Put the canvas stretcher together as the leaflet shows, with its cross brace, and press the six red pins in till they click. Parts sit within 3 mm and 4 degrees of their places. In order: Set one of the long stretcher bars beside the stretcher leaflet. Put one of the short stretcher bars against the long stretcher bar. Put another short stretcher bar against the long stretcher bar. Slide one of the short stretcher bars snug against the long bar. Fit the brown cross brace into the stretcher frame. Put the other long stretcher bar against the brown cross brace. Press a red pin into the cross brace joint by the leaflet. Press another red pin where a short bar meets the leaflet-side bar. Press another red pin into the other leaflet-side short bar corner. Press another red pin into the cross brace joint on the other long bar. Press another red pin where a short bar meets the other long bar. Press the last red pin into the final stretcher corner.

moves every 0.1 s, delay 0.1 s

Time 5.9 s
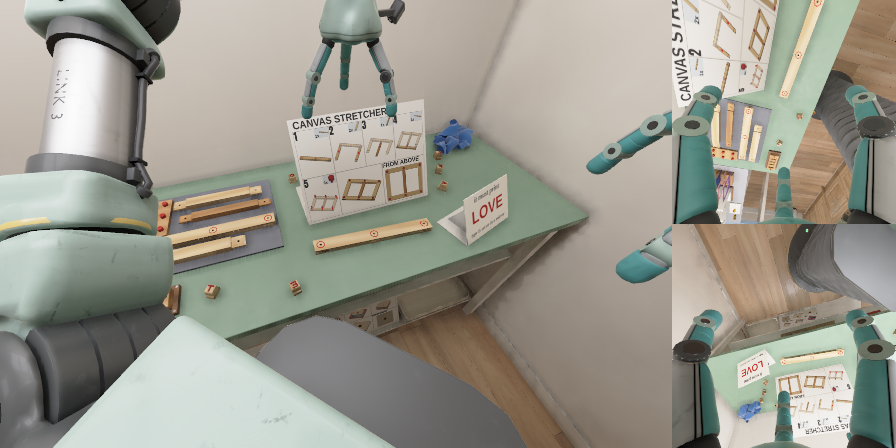C548 R570536283500600501411500546142t500418647i571541647m429541647e620505243 L505543364499600501589501454142t500582647i571459647m429459647e442503334 E527548

hold
hold
hold
hold
hold
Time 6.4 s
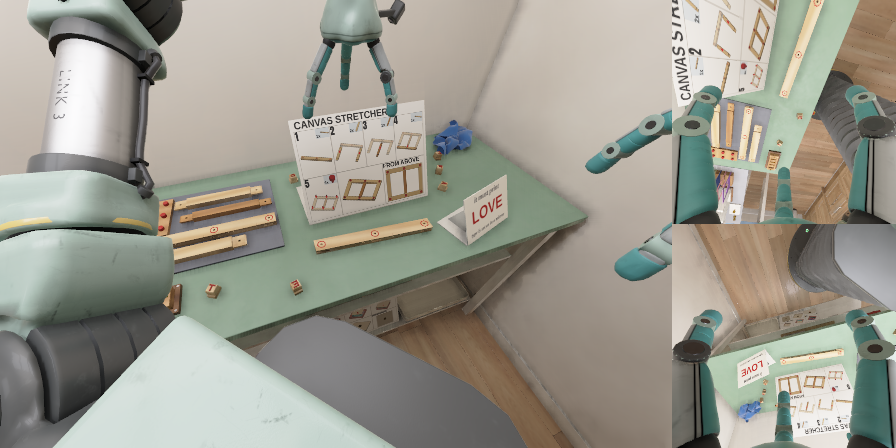C548 R571536284500600500411500546142t500418647i571541647m429541647e621505244 L505543365500600501589500454142t500582647i571459647m429459647e444503336 E527548

hold
hold
hold
hold
hold
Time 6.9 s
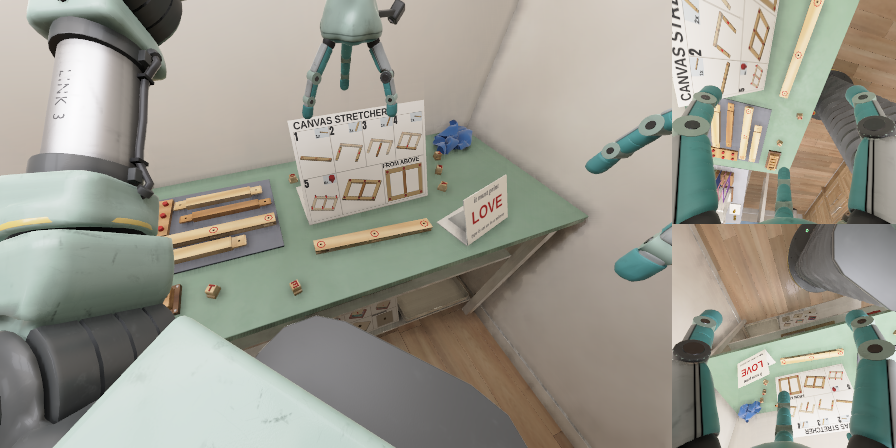C548 R571536284500600501411500546142t500418647i571541647m429541647e621505244 L505543365500600501589501454142t500582647i571459647m429459647e444503336 E527548

R501501499t500501500i499500500m501500500 L500500499500499500500t500499500i499501500m501500500
R505510496500496500500t500505500i496498500m504498500 L502507498500493500500t500491500i492505500m508505500
R511522492500492500500 L504515498500486500500t500488500i490506500m510506500
R519540487500486500500t500504500i496498500m504498500 L508528498500475500500t500489500i490506500m510506500
R527555482500481500500t500503500i497498500m503498500 L511538498500466500500t500492500i491505500m509505500
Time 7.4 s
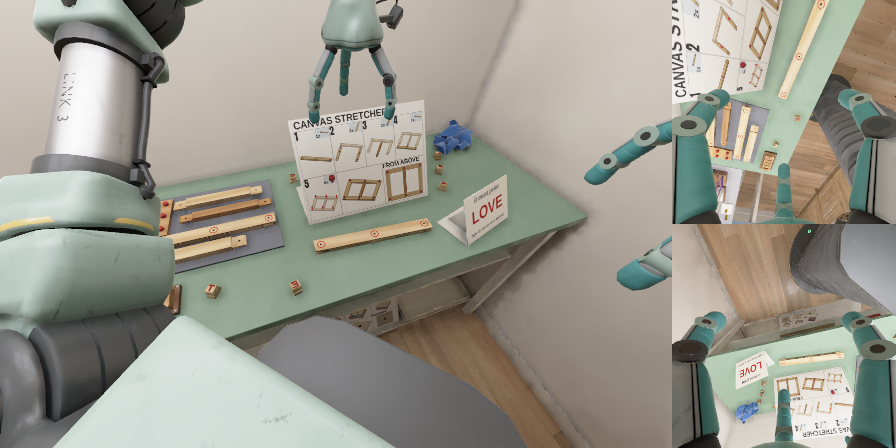C548 R573540283500600501409500542139t500423647i567539647m433539647e622507243 L506546365500600501592501462128t500572647i563464647m437464647e444504336 E527548

R534564478500477500500t500503500i497498500m503498500 L513547498500459500500t500494500i490505500m510506500
R539567474500475500500t500503500i497498500m503498500 L514551498500456500500t500495500i491505500m509505500
R539568472500475500500t500503500i497498500m503498500 L514553496500455500500t500495500i496502500m503502500
R537569471500475500500t500503500i497498500m503498500 L514553495500454500500t500493500i497502500m503502500
R535569471500474500500t500503500i497498500m503498500 L514553494501454500500t500500501i494503500m506503500
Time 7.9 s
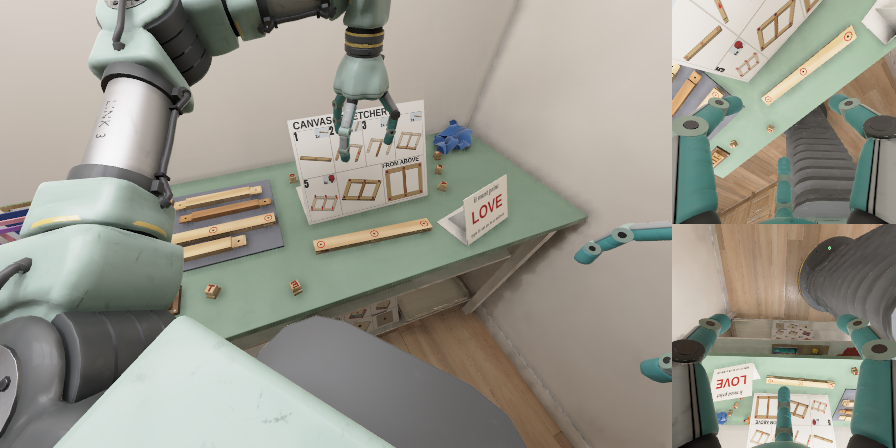C548 R586565274500600501401500512128t500428647i562536647m438536647e634524231 L511565364499600500599501515106t500563647i552470647m448470647e445516342 E527548

R535570472500474500500t500503500i497498500m503498500 L515553495501454500500t500489500i479512498m521512498
R536570474500474500500t500503500i497498500m503498500 L516553497501454499500t500498500i500500499m501500500
R537570475500475499500t500503500i497498500m503498500 L515553499500454499500t500488499i491506499m509506499
R537569476500475499500t500503500i497498500m503498500 L515552499500454499500t500503499i511494500m489494500
R536567477501476499500t500503500i497498500m503498500 L514552498500454500500e515545507
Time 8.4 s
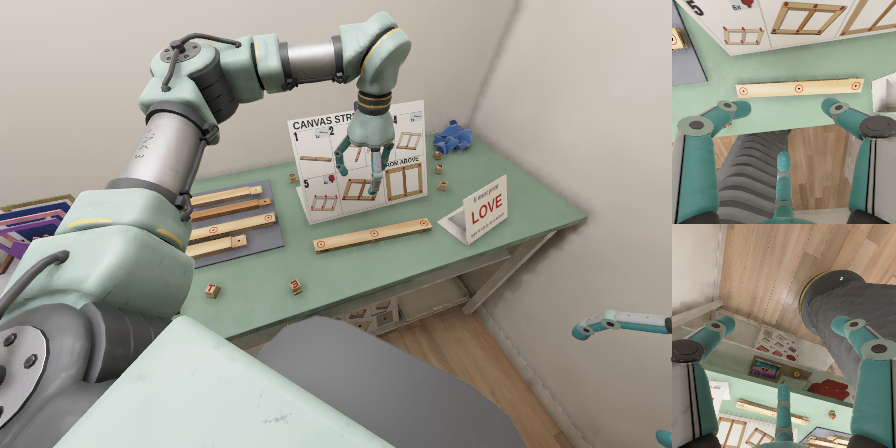C548 R601593265499600500403500478118t500432647i558533647m442533647e640542210 L517586363499600500571501570084t500553647i542476646m458476647e448532347 E527548

R531559480501479500500t500503500i497498500m503498500 L513552497500454500500
R525548483501483499500t500503500i497498500m503498500 L513553497500454500500t500502500
R515530489500489499500t500503500i497498500m503498500 L513554497500454499500
R507515494t500503500i497498500m503498500 L513556497500455499500
Rt500503500i496498500m504498500 L512559497500458500500
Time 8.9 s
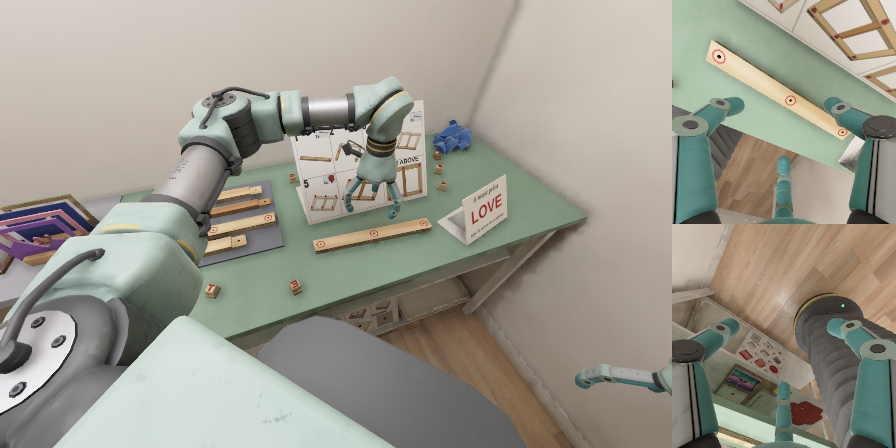C548 R612614258500600501411500454108t500437647i554530647m446530647e639551194 L523607363499600499517501598100t500558647i550471646m450471646e453549350 E527548

Rt500503500 L511560496500463500500
Rt500503500i496498500m504498500 L508553496501474500500
Rt500503500i496498500m504498500 L504541498501484499500
Rt500503500 L501524499
Rt500503500i496498500m504498500 L499512500
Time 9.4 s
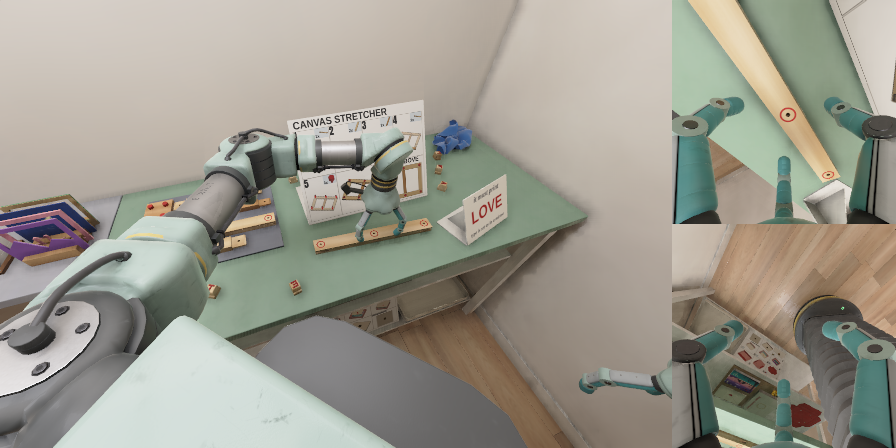C548 R612614258500600501412500453098t500441647i548528647m452528647e639551194 L528628362499600499477500597100t500558647i550471646m450471646e458565348 E527548

Rt500504500i496498500m504498500
Ri496498500m504498500
Rt500504500i496498500m504498500
Rt500503500i496498500m504498500
Rt500503500i496498500m504498500
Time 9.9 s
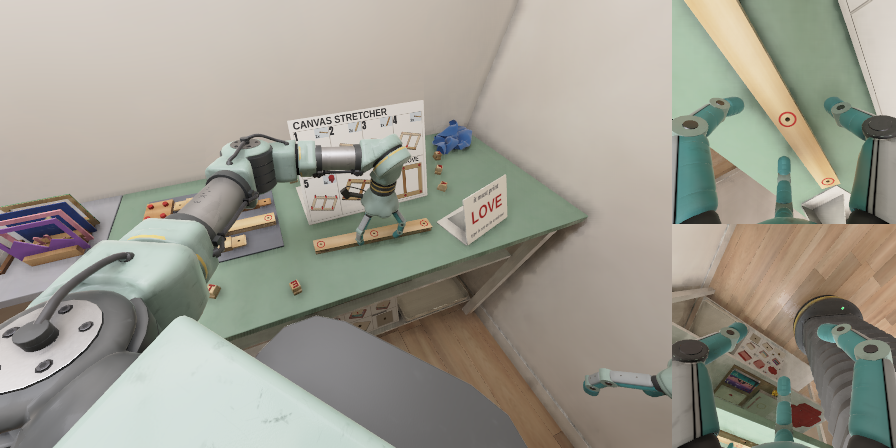C548 R612614258500600501411500453087t500446647i543525647m457525647e639551194 L528630362500600500476500597100t500558647i550471646m450471646e458568348 E527548

Rt500504500i496498500m504497500 L498498499
R497497499t500504500i496498500m504497500 L497497499
Rt500505500i496497500m504497500
Rt500505500i496497500m505498500
Rt500505500i495497500m505498500
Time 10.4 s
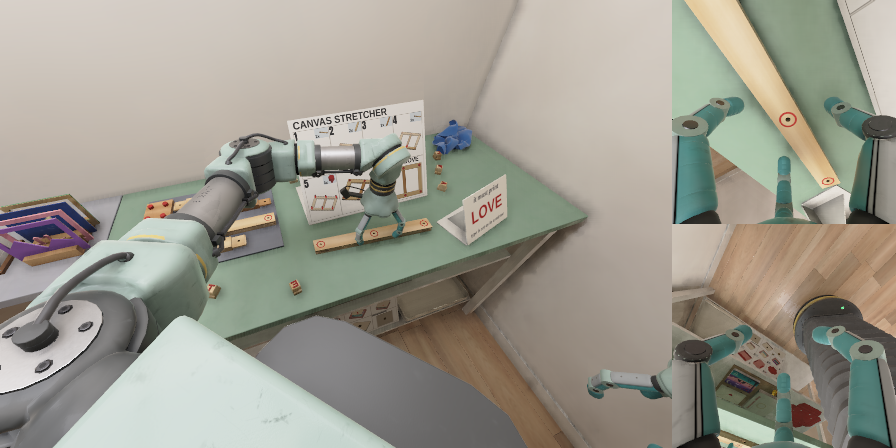C548 R612614258500600501411500453074t500452647i538522647m462522647e639551194 L527630362500600500476500597100t500558647i550471646m450471646e457568348 E527548

Rt500505500i495497500m505498500
Rt500505500i495497500m505497500
Rt500505500i495497500m505497500
Rt500505500i495497500m505497500 Lt500491500
Rt500506500i495497500m505497500 Lt500478500
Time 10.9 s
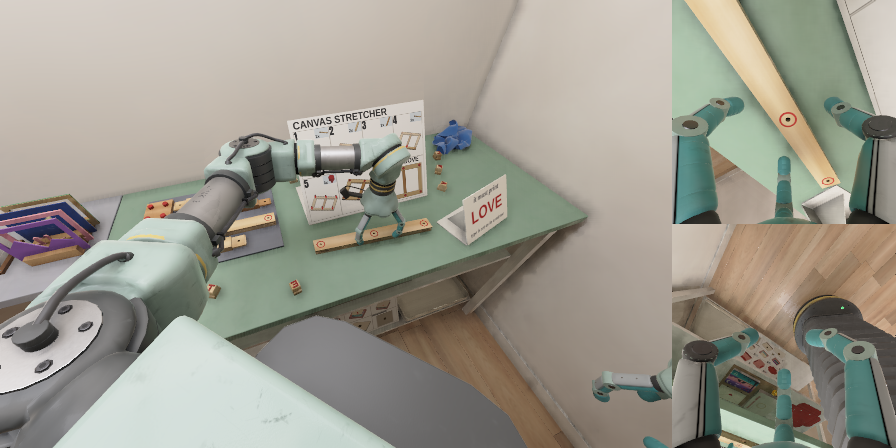C548 R612614258500600501411500453059t500460647i531518647m469518647e639551194 L527630362500600500476500597100t500558647i550471646m450471646e457568348 E527548

Rt500506500i495497500m505497500 Lt500479500
Rt500506500i495497500m505497500
Rt500506500i495497500m505497500
Rt500506500i495497500m505497500
Rt500506500i495497500m505497500
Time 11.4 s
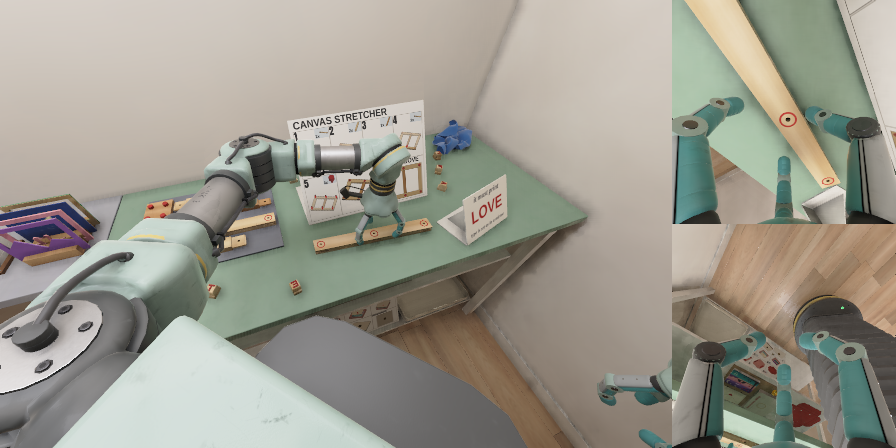C548 R612614258500600501411500453042t500469647i524514647m476514647e639551194 L527630362500600500476500597085t500536647i550471646m450471646e457568348 E527548

Rt500506500i495497500m505497500
Rt500506500i495497500m505497500
Rt500506500i495497500m505497500
Rt500506500i495497500m505497500
Rt500506500i494497500m505497500
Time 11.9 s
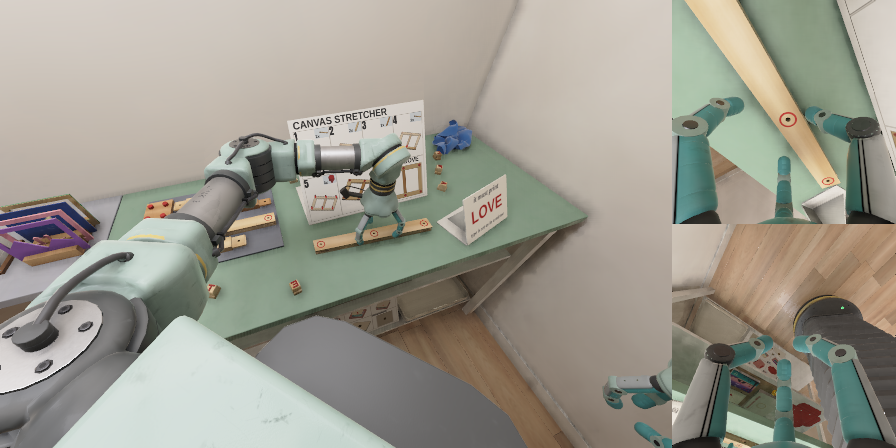C548 R612614258500600501411500453025t500478647i517510647m483510647e639551194 L527630362500600500476500597085t500536647i550471646m450471646e457568348 E527548

Rt500506500i494497500m505497500
Rt500506499i494497499m505497499
Rt500506499i494497499m505497499
Rt500505500i495497500m505497500 L499501500
Rt500504500i496497500m504497500 L500507501
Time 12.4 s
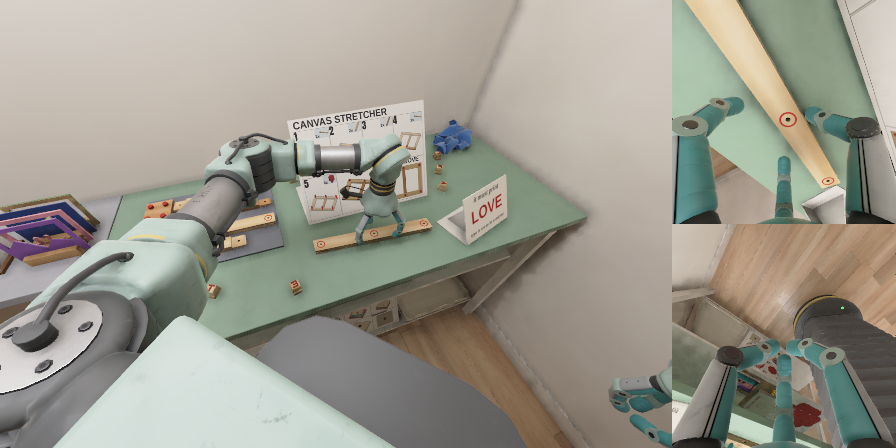C548 R612614258500600501411500453008t500487646i509505647m490506647e639551194 L527630362500600500476500597085t500536647i550471646m450471646e457568348 E527548

Rt500504500i496497500m504497500 L500512502
Rt500505500i496498500m505497500 L500516502
Rt500505500 L500514501
Rt500505500m504498499 L499509500
Rt500507496i489494493m511494493 L499504499500501500500
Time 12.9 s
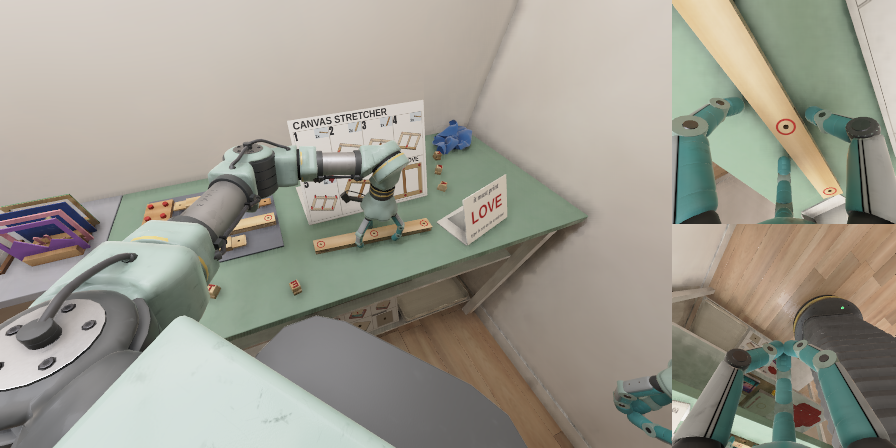C548 R612614258500600501411500453000t500492647i507504648m493504648e639551194 L528635363500600499476501597085t500536647i550471646m450471646e458570347 E527548

Rt500518489i476487482m523486482
Rt500526482i467481471m532481471
Rt500530477i463479462m537479462
Ri463479462m537479462 Lt500492500i494504500m506503500
Lt500493501i490506500m510506500
Lt500493501m510506500
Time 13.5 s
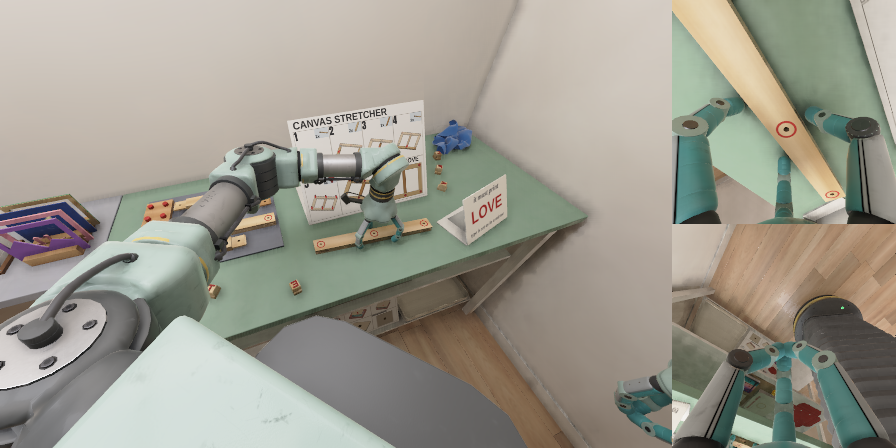C548 R612614258500600501411500453000t500495646i505503647m495503647e639551194 L528636363500600499477501597083t500535647i549472646m450472646e458571347 E527548

Lt500492500i491505500m509505500
Lt500490499i492504500m508504500
Lt500490499i492504500m508504500
Lt500489499i493506500m507506500
Lt500488497i494508500m507508499
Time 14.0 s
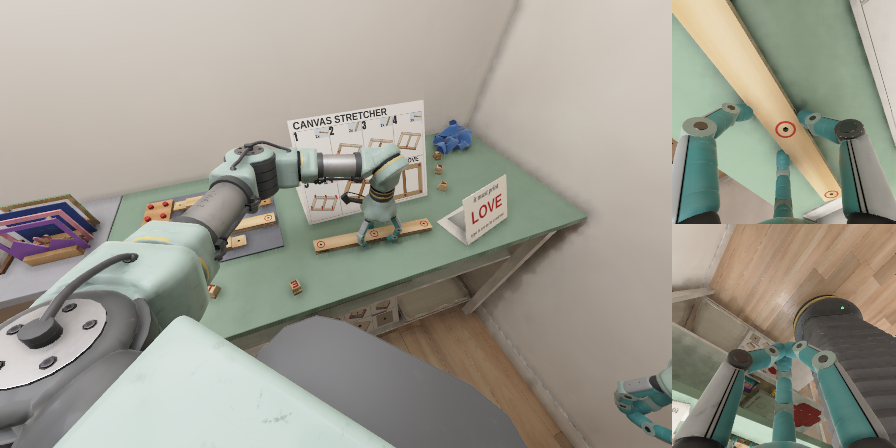C548 R612614258500600501411500453000t500495646i505503647m495503647e639551194 L528636363500600499477501597061t500526648i538476646m462476647e458571347 E527548

Lt500485495i495510499m506510499
Lt500482493i495512499m506513498
Lt500482492i494513498
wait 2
L499492500
L498484501500499500500
L496478506500497500500
L494478510500494500500
L493490513500493500500
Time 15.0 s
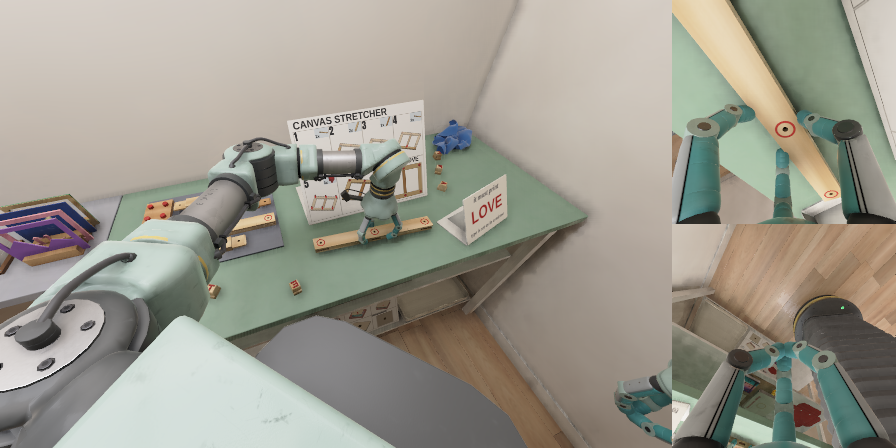C548 R612614258500600501411500453000t500495646i505503647m495503647e639551194 L528633363499600499476500597058t500525648i536477647m464477647e458569347 E527548

L493504513500493500500
L494515509500495500500
L496519505
L497514501
L498507500
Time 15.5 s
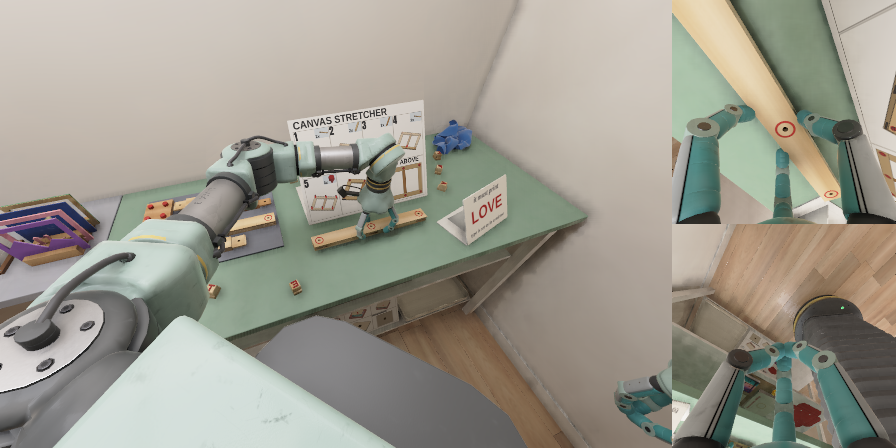C548 R612614258500600501411500453000t500495646i505503647m495503647e639551194 L526634367499600499468501595058t500525648i536477647m464477647e458569347 E527548

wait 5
L498500500
hold
hold
Lt500501499i509495500m491495500
Lt500505498i510494501m490494501
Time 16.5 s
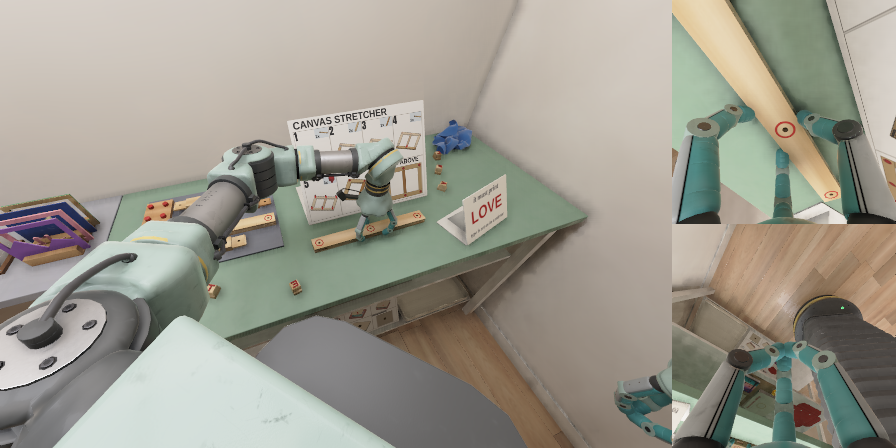C548 R612614258500600501411500453000t500495646i505503647m495503647e639551194 L525636368499600499468501595058t500525648i536476647m464477647e458571347 E527548

Lt500505498i510494500m490494500
Lt500505498i511494500m489494500
Lt500509500i508497499m492497499
Li505500499m496499499
Lt500505500i501502499m499501499
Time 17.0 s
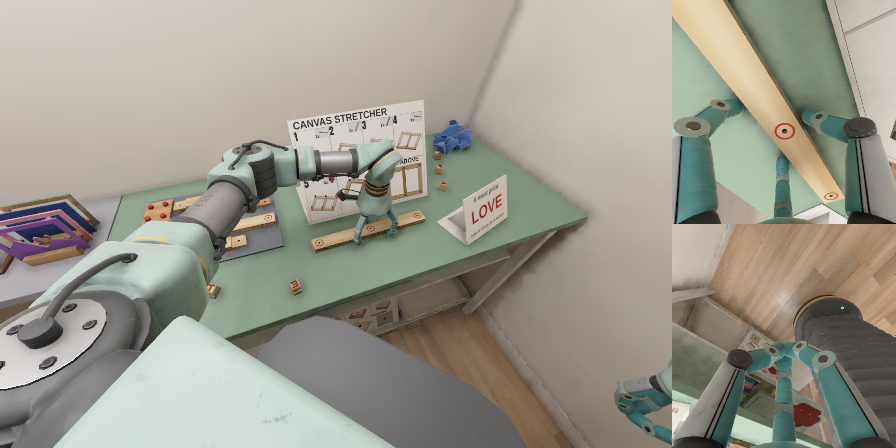C548 R612614258500600501411500453000t500495646i505503647m495503647e639551194 L525636368499600499468501595085t500534646i550469647m450469647e458571347 E527548

Lm500502500
Lt500499500
Lm500501500
L499499499
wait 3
L498486500
L496472500
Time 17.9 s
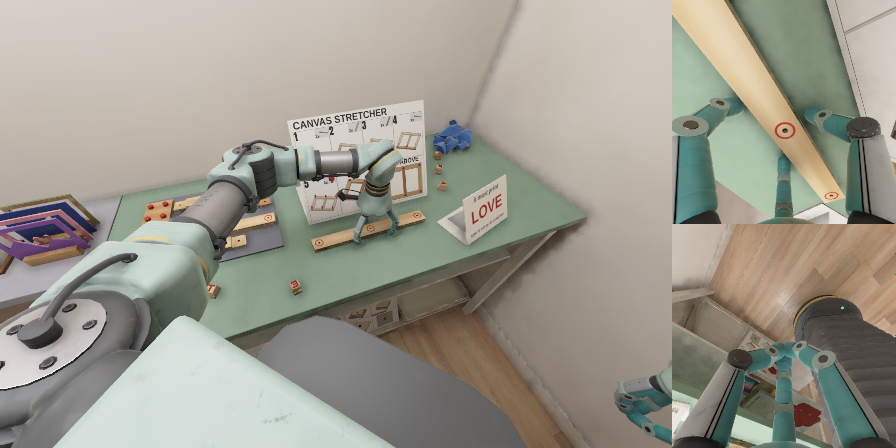C548 R612614258500600501411500453000t500495646i505503647m495503647e639551194 L525636368499600499468501595085t500536646i550471646m450471647e458571347 E527548

L486452499
L473442495
L454447491
L438461488e440481498
L425479486
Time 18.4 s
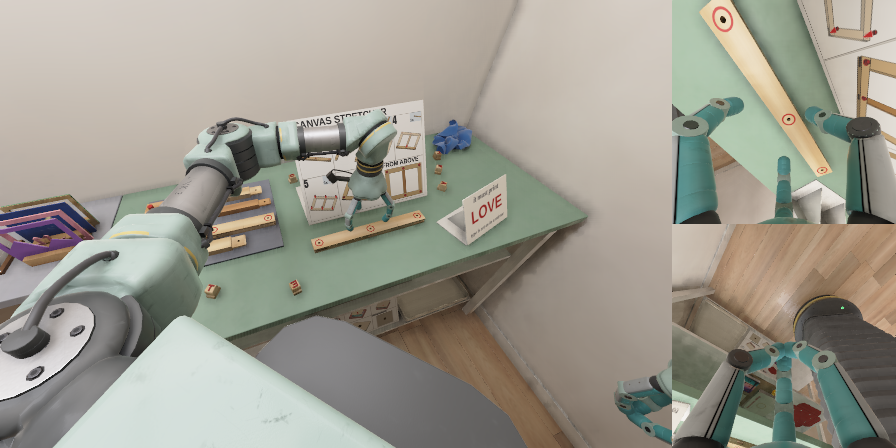C548 R612614258500600501411500453000t500495646i505503647m495503647e639551194 L517619367500600500468500595085t500536646i550471646m450471647e450561349 E527548

L418490486
L414497488
R499499500 L412498492
L411498500
L411498507499501500500
